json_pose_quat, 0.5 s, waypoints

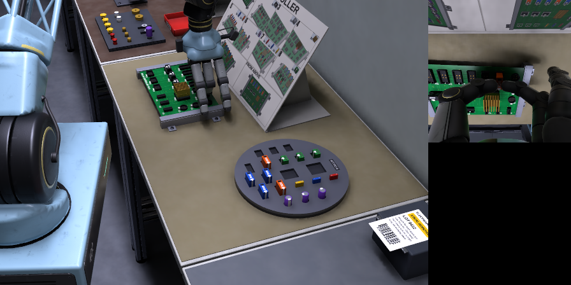R 357 655 50, 2 -3 -100, 30 -95 4, 6, tips 0 -16 158, 30 104 172, 0 13 160, -30 104 172. Camera 346 -684 919, 2 79 -62, 100 -3 0
{"arm": {"position": [0.357, 0.655, 0.050], "rotation": [0.018, 0.988, 0.154, 0.005], "gripper": 0.006, "thumb": [0.000, -0.016, 0.158], "index": [0.030, 0.104, 0.172], "middle": [0.000, 0.013, 0.160], "ring": [-0.030, 0.104, 0.172]}}

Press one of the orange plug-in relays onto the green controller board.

{"arm": {"position": [0.357, 0.655, 0.051], "rotation": [0.019, 0.988, 0.154, 0.004], "gripper": 0.007, "index": [0.030, 0.106, 0.170], "middle": [0.000, 0.014, 0.160], "ring": [-0.030, 0.106, 0.171]}}
